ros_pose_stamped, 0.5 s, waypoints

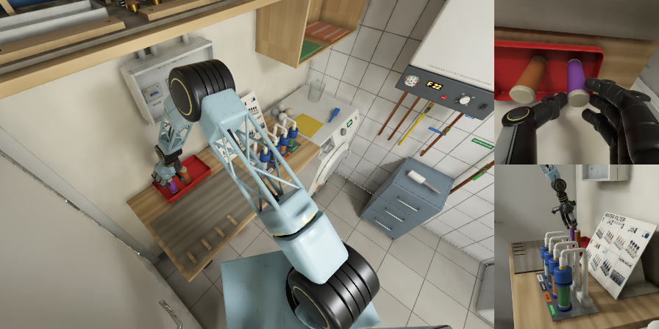R 710 471 141, 21 27 -94, -61 79 9, 34, tips 0 -26 175, 30 21 177, 0 31 179, -30 21 176. Camera 15 190 1045, 61 -12 -78, -19 -98 0
pose: {position: {x: 0.7098, y: 0.4712, z: 0.1413}, orientation: {x: -0.313, y: 0.933, z: 0.098, w: 0.147}}
gripper: {position: 0.0335}
thumb: {thumb_x: 0.0000, thumb_y: -0.0262, thumb_z: 0.1748}
index: {index_x: 0.0303, index_y: 0.0211, index_z: 0.1767}
middle: {middle_x: 0.0000, middle_y: 0.0306, middle_z: 0.1786}
ring: {ring_x: -0.0303, ring_y: 0.0211, ring_z: 0.1763}

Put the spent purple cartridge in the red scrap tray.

pose: {position: {x: 0.7089, y: 0.4717, z: 0.1310}, orientation: {x: -0.312, y: 0.933, z: 0.098, w: 0.147}}
gripper: {position: 0.0190}
thumb: {thumb_x: 0.0000, thumb_y: -0.0196, thumb_z: 0.1730}
index: {index_x: 0.0303, index_y: 0.0215, index_z: 0.1760}
middle: {middle_x: 0.0000, middle_y: 0.0190, middle_z: 0.1756}
ring: {ring_x: -0.0303, ring_y: 0.0216, ring_z: 0.1762}
